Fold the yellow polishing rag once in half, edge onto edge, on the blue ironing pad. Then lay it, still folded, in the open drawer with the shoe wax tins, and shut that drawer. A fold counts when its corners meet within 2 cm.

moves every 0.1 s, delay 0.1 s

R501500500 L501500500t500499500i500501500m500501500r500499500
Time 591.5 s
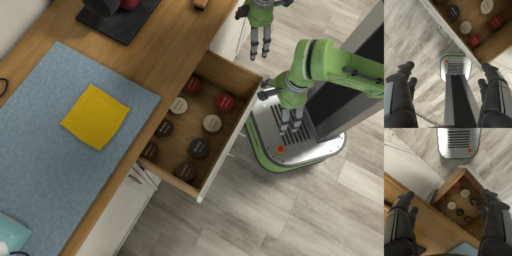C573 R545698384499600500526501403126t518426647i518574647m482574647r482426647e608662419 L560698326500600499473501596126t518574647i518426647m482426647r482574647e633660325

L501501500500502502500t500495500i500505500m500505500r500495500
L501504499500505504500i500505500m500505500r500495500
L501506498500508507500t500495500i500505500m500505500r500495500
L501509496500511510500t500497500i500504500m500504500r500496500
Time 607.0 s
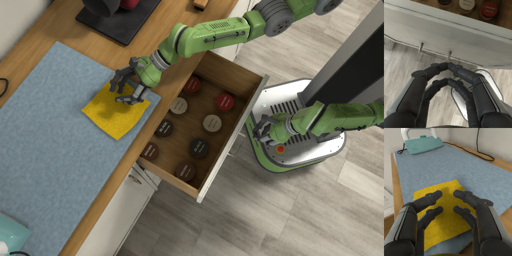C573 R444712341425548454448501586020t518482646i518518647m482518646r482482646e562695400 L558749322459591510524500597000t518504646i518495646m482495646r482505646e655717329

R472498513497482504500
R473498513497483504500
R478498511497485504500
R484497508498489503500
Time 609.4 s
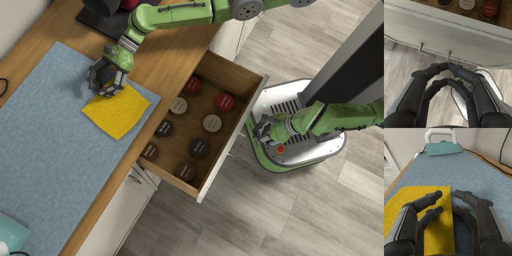C573 R428717347443539427421500561020t518482646i518518647m482518646r482482646e540686407 L559749322459591510524500597000t518504646i518495646m482495646r482505646e655717329

hold
hold
hold
hold
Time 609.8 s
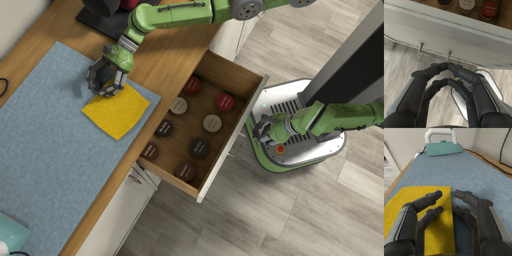C573 R428717347443539427421500561020t518482646i518518647m482518646r482482647e540686408 L558749322459591510524500597000t518504646i518495646m482495646r482505646e655717329

hold
R502502500
R502503500r500499500
hold
R502503500
Rr500498501
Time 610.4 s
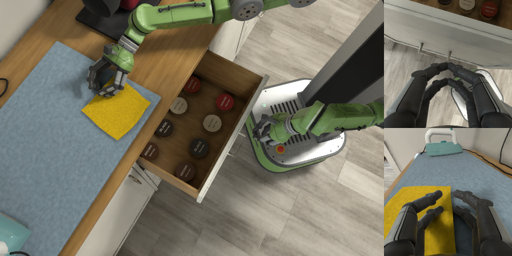C573 R428717347443538427421500561020t518482646i518518647m482518646r482483646e540687407 L558749322459591510524500597000t518504646i518495646m482495646r482505646e655717329

R501503500
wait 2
Rt500502500i500497500m500498500r500502500
Rt500505500i500495500m500496500r500505500
Ri500495500m500496500
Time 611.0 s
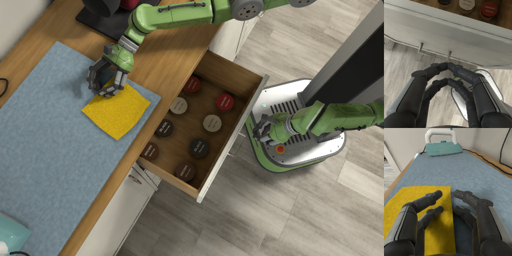C573 R428717347443539427421500561019t518483646i518518647m482518646r482483646e540686407 L558749322459591510524500597000t518504646i518495646m482495646r482505646e655717329

Rt500505500i500495500m500496500r500505500
Rt500505500i500495500m500496500r500506500
Rt500505500i500495500m500496500r500501500
Rt500505500i500495500m500496500
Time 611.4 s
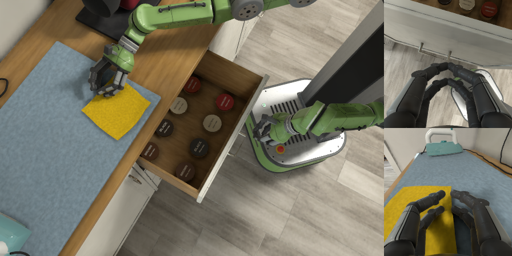C573 R429717347443539427421500561007t518489646i518512647m482513646r482485647e540686407 L559749322459591510524500597000t518504646i518495646m482495646r482505646e655717329

Rt500505500i500495500m500495500
Rt500505500i500495500m500495500
R501503500t500505500i500494500m500495500
Rt500506500i500493499m500495500
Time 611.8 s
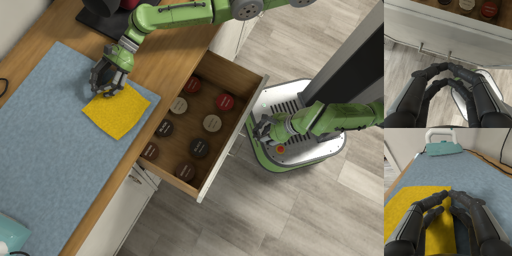C573 R429717347443539427421500561000t518494647i518508647m482508647r482484647e540686407 L558749322459591510524500597000t518504646i518495646m482495646r482505646e655717329

Rm500495500
Ri500493498m500494500
Rt500507497i500489496m500495498r500506498
Rt500516491i500477488m500483490r500519492
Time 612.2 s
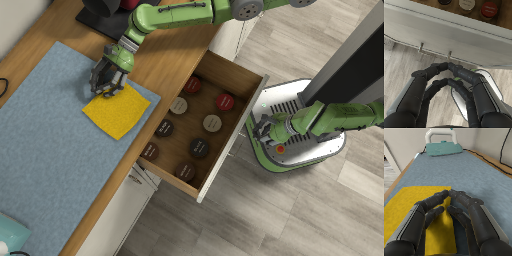C573 R429717347443539427421500561000t518495649i518508649m482504647r482484647e540687407 L558749322459591510524500597000t518504646i518495646m482495646r482505646e655717329

Rt500525485i500464477m500471480r500532483
Rt500531480i500457468m500465473r500540476
R501501501502501503500t500530480i500457467m500465473
R502497500505501506500
R504492498507500509500
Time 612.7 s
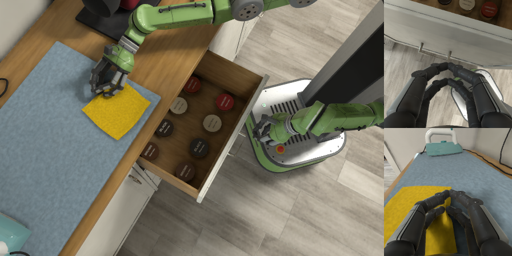C573 R429717347442538428421498562000t518498647i518507649m482502646r482486646e541687407 L558749322459591510524500597000t518504646i518495646m482495646r482505646e655717329

R505488497509500512500
R506485497510500514500
R507487497511499515500
R507490496511499514500
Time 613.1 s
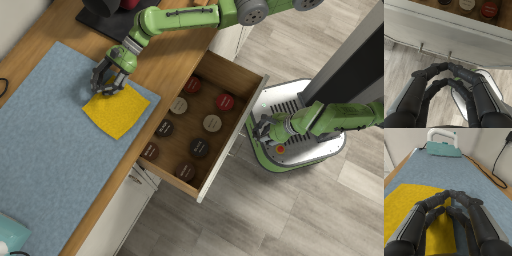C573 R430713346436538433423477560000t518498647i518507649m482502646r482487646e546691406 L558749322459591510524500597000t518504646i518495646m482495646r482505646e655717329

R507491495510499514500
R507492495510498514500
R507493496510498514500
R507492496510499515500
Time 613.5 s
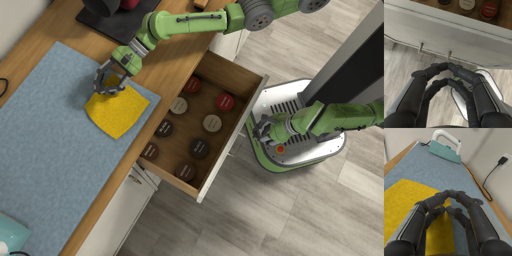C573 R432709344430534437430452553000t518498647i518507649m482502646r482487646e551696404 L558749322459591510524500597000t518504646i518495646m482495646r482505646e655717329

R507493494510498515500
R508494494510498514500
R508496495510498514500
R508496496509497515500
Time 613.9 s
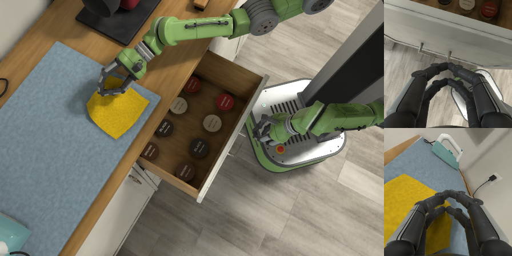C573 R435706342425528440441430541000t518498647i518507649m482502646r482487646e555700403 L558749322459591510524500597000t518504646i518495646m482495646r482505646e655717329

R508496496509497515500
R508495495509497514500
R508496495509497514500
R509496495509496515500
